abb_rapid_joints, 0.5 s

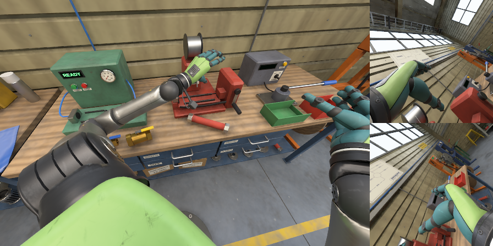R joints 31 13 -30 136 -6 -65 123, 519 -28 1267, 56 81 14, 82 -57 -2, 96, tips 15 -12 123, 21 106 124, 4 106 125, -13 107 122, -28 104 102. L joints 6 58 -2 125 -7 -22 48, 577 325 1187, 93 2 -37, -35 32 -88, 96, tips 15 12 123, 21 -106 124, 4 -106 125, -13 -107 122, -28 -104 102. Camera 107 53 1449, 48 45 -75, 68 -73 0
T_ROB_R: MoveAbsJ [31.1,13.2,-30.0,136.1,-5.7,-64.9,123.1], vmax, fine, tool0;
T_ROB_R: g_MoveTo 96.0;
T_ROB_R: Set_thumb [14.9,-11.9,123.1];
T_ROB_R: Set_index [21.1,105.6,124.2];
T_ROB_R: Set_middle [3.9,106.2,125.3];
T_ROB_R: Set_ring [-12.6,106.7,121.6];
T_ROB_R: Set_little [-28.2,104.3,102.2];
T_ROB_L: MoveAbsJ [6.1,57.6,-1.8,125.1,-7.4,-22.3,47.8], vmax, fine, tool0;
T_ROB_L: g_MoveTo 96.0;
T_ROB_L: Set_thumb [15.0,12.0,123.1];
T_ROB_L: Set_index [21.1,-105.7,124.2];
T_ROB_L: Set_middle [4.0,-106.2,125.3];
T_ROB_L: Set_ring [-12.5,-106.9,121.5];
T_ROB_L: Set_little [-28.1,-104.4,102.2];

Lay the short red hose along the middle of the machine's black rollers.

T_ROB_L: MoveAbsJ [2.1,48.4,-5.3,122.1,15.6,-42.1,56.1], vmax, fine, tool0;
T_ROB_L: Set_index [21.1,-105.6,124.2];
T_ROB_L: Set_ring [-12.6,-106.9,121.5];
T_ROB_L: Set_little [-28.2,-104.4,102.2];
